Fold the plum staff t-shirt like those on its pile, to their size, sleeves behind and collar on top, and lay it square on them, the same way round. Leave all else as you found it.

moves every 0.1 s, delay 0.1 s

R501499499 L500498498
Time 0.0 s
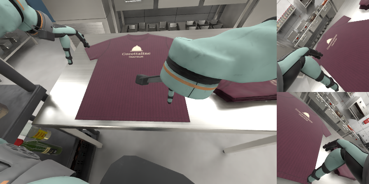C556 R520575300500600501533499594081t513490603i518589604m503589605e585516267 L441564333499600499466498406080t513510603i518411604m503411605e373544274 E520544

E491499
E468498
R500498498 E435495
E403493
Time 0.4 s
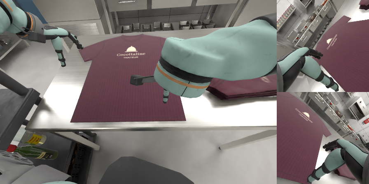C556 R515575301500600501526499596081t513490603i518589604m503589605e582516273 L433564328500600498473498404080t513510603i518411604m503411605e370544265 E515544

E379491
E368490
E371490
E388492
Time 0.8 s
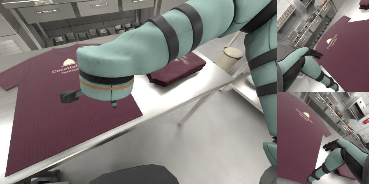C553 R476576299500600501476499597081t513490603i518589604m503589605e548517307 L392565283500600498523498403080t513510603i518411604m503411605e367545197 E486542

E418494
E453497
hold
hold
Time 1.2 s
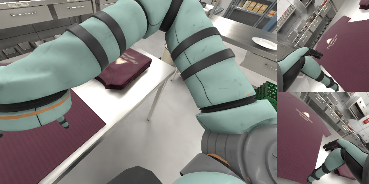C550 R453578287500600501445499583081t513490603i518589604m503589605e518518319 L379566244501600499554498416080t513510603i518411604m503411605e385547154 E466540

hold
hold
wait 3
R502500500499501500500
R503502498496502499500
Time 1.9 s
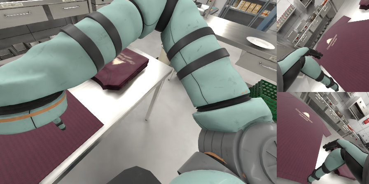C550 R452578286500600501444499583081t513490603i518589604m503589605e517518319 L379567242501600499555498417080t513510603i518411604m503411605e386547153 E465540

R505503497493503498500e503505504
R507505495489504498500e505507505
R508507492485506497500e506510508
R509507490482508496500e506513508
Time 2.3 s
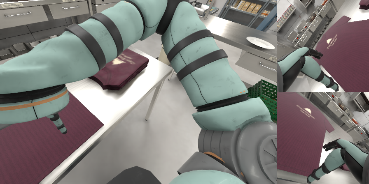C550 R454580284503599487449512585081t513490603i518589604m503590605e518520321 L379567242501600499555498417080t513510603i518411604m503411605e386547153 E465540

R510507488478510495500e508515509
R511506486475512494500e510517510
R511503483471514493500e513518511
R510498481468516493500e514521511
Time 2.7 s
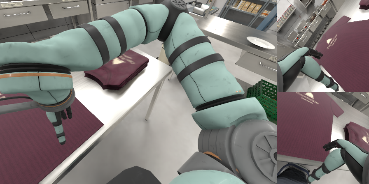C550 R458583277505588453465546582081t513490603i518589604m503590605e522526325 L379566242501600499555498417080t513510603i518411604m503411605e386547153 E465540

R508492481465519492500e516523511
R506486481462521491500e518525511
R502478484459523490500e520526510
R498471490456525489500e522527509
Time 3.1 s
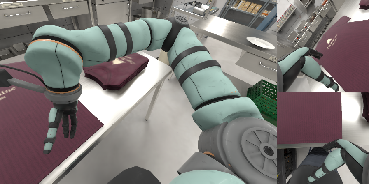C550 R461578267494550414495586551081t513490603i518589604m503590605e529535329 L379566242501600499555498417080t513510603i518411604m503411605e386547153 E465540

R494464499453527488500e526528508
R490458510451529487500e527529506
R487454524450530486500e529528504
R486455540448530484500e530528502
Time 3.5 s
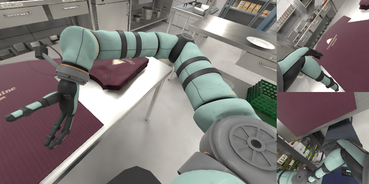C550 R455560268457489410520596479081t513490603i518589604m503590605e539547333 L379567242501600499555498417080t513510603i518411604m503411605e386547153 E465540

R486458556445531483500e531528500
R489464572444530483500e533527498
R495474586442529483500e533525496
R503486595441527483500e534523494
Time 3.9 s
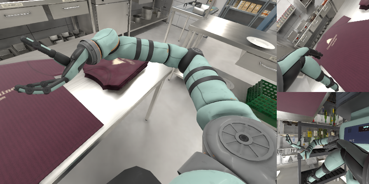C550 R448541297418453468512541410081t513490603i518589604m503590605e553557333 L379567242501600499555498417080t513510603i518411604m503411605e385547153 E465540

R512498602440526485500e533520492
R521510605441526487500e532517490
R530519604443525488500e531512489
R538525600445526489500e530506489
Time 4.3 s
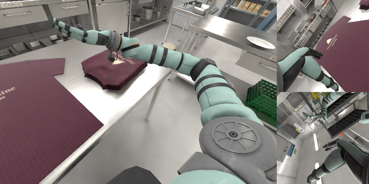C550 R453543345410478537475456414081t513490603i518589604m503590605e568564329 L379566242501600499555498417080t513510603i518411604m503411605e385547153 E465540

R545529593448527488500
R551530582452526486500
R554528566457524484500
R553524547463521483500e516486494
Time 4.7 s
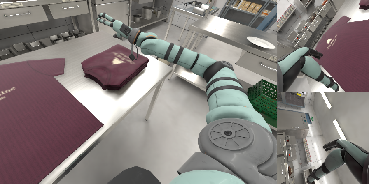C550 R474559385432537564440422481081t513490603i518589604m503590605e580562325 L379566242501600499555498417080t513510603i518411604m503411605e385547152 E465540

R552520532468518483500e513487494
R551517520471516484500e512487494
R549514511473514484500e509485495
R547512503475512485500e508485495
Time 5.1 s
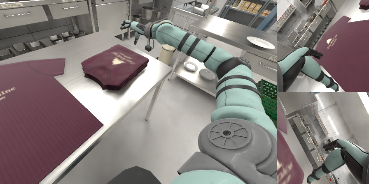C550 R497570397462578549425443533081t513490603i518589604m503590605e587555322 L379566242501600499555498417080t513510603i518411604m503411605e385547153 E465540

R543507497478511487500e508486495
R540505493480510489500e506488496 L501499499
R536502491482509490500e505490496
R533498490485508491500e504491497
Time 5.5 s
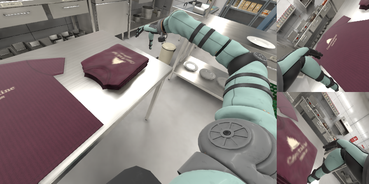C550 R517574395483596524425472559081t513490603i518589604m503590605e592549319 L379566242501600499555498417080t513510603i518411604m503411605e385547153 E465540

R529498490487506492500
R524497491489505493500
R519495491491504494500
R515496492493503496500
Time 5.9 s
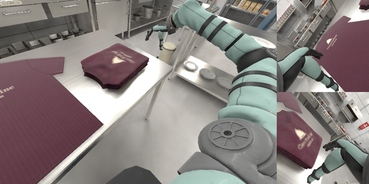C550 R529573390495600507429492570081t513490603i518589604m503590605e594544316 L379565242501600499555498417080t513510603i518411604m503411605e385546152 E465540

R510497494495502497500
R506498497
L500499499
hold
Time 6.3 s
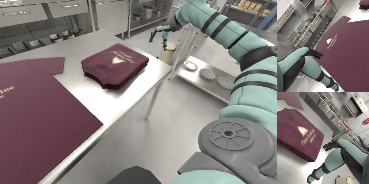C550 R533573388499600501430499572081t513490603i518589604m503590605e595542316 L379565242501600499555498417080t513510603i518411604m503411605e385546153 E465540

hold
R501498498
hold
L500500499501499499500
L497503501502497497500
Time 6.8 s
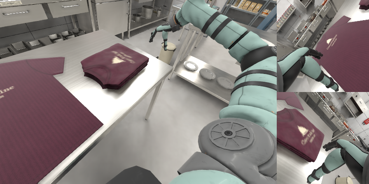C550 R533573388499600501430499571081t513490603i518589604m503590605e595541315 L379565242501600499555498417080t513510603i518411604m503411605e385546153 E465540

L495506503503494493500e496512504
Re500501501 L494511507505491489500e493524510
L494516513506490485500e492530516
L497521522506490482500e491535524
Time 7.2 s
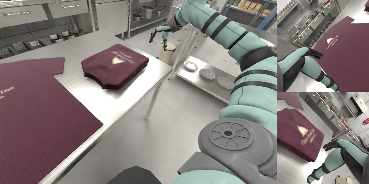C550 R533573388499600501430499571081t513490603i518589604m503590605e595542316 L377569245511599504562496422080t513510603i518411604m503411605e384552155 E465540

Re498505503 L504525532505490480500e490539535
L515526545503492479500e490538547
L528526557501494479500e493537561
L543522567498497481500e497530573
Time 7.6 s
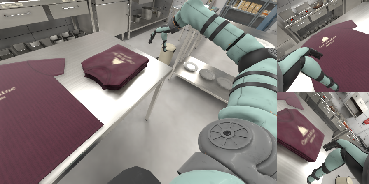C550 R533574389499600501430499571081t513490603i518589604m503590605e595543316 L380580260540591513569480431080t513510603i518411604m503411605e379568170 E465540

L559517572495501485500e503519583
R501499499 L574511573493503491500e511507590
L585505568492505498500e520494592
L591501558491506505500e528482589
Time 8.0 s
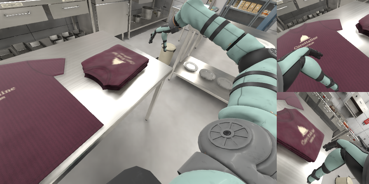C550 R533574389499600501430499571081t513490603i518589604m503590605e595543316 L405588291559580506563458434080t513510603i518411604m503411605e381576205 E465540

L590498546493505512500
L584497535496504517500
L574497525498503521500
L561498517501502523500e548462548
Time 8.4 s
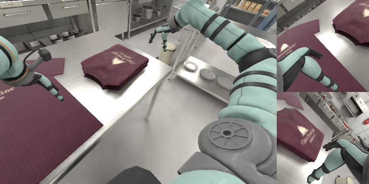C550 R533574388499600501430499571081t513490603i518589604m503590605e595543315 L443590312546588490564460434080t513510603i518411604m503410605e396564241 E465540

L548498511505501522500e545465535
L536497507506501520500e540472525
L526496505506500516500e534478518
L517497503505500512500e525485511
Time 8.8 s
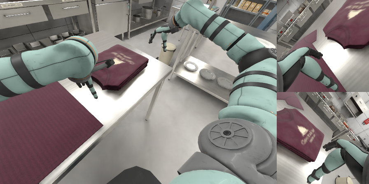C550 R532574388499600501430499571081t513490603i518589604m503590605e594543316 L464591318513599493572486432080t513510603i518411604m503410605e415549258 E465540

L509497501504500507500e515492506
L503497500502500503500
hold
hold
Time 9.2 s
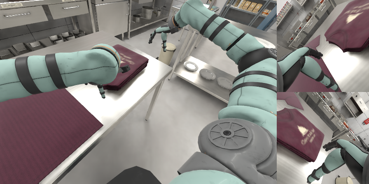C550 R532574388499600501430499571081t513490603i518589604m503590605e594543316 L468590320500600499573499432080t513510603i518411604m503411605e422543261 E465540

hold
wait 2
L500498497
L500497497
L499497497
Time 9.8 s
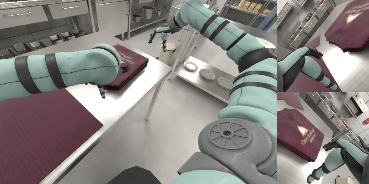C550 R532574388499600501430499571081t513490603i518589604m503590605e594543316 L468590320501600499573499431080t513510603i518411604m503411605e422543261 E465540

hold
hold
hold
B500499502
B499496507
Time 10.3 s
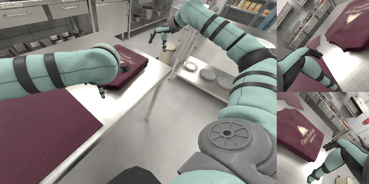C550 R532574388499600501430499571081t513490603i518589604m503590605e594543316 L468590320501600499573499432080t513510603i518411604m503410605e422543261 E465540

B498492513
B497488520
B496484527
B495480533
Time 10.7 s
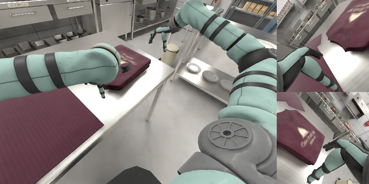C550 R533574388499600501430499571081t513490603i518589604m503590605e595543316 L469590320501600499573499432080t513510603i518411604m503410605e423543261 E465540

B494477539
B493473545
B493470551
B492467556
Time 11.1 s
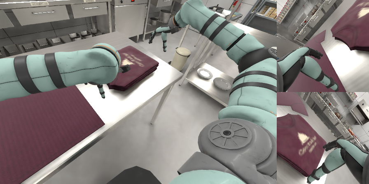C550 R532574388499600501430499571081t513490603i518589604m503590605e595543316 L468590320501600499573499432080t513510603i518411604m503410605e423543261 E465540

B492464560
B491461565
B491458569
B491456573
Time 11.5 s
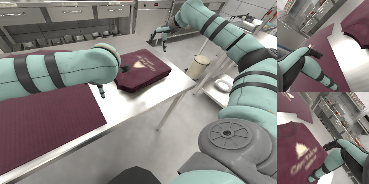C550 R532574389499600501430499571081t513490603i518589604m503590605e594543316 L468590320501600499573499432080t513510603i518411604m503410605e422543261 E465540

B490455576
B490453578
B490452580
B490451582
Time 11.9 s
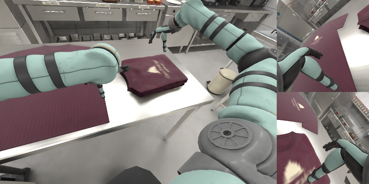C550 R532574389499600501430499571081t513490603i518589604m503590605e594543316 L468590320501600499573499432080t513510603i518411604m503410605e422543261 E465540

B490451582
B490450582
B490450582
B490451582
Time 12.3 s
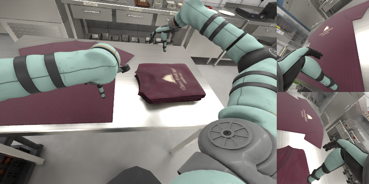C550 R532574389499600501430499571081t513490603i518589604m503590605e594543316 L468590320501600499573499432080t513510603i518411604m503410605e422543261 E465540

B490452581
B490453579
B490454576
B491456573
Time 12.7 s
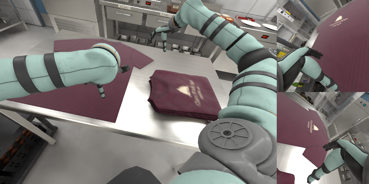C550 R532574389499600501430499571081t513490603i518589604m503590605e594543316 L468590320501600499573499432080t513510603i518411604m503410605e422543261 E465540

B491459569
B491461566
B492463561
B492466557
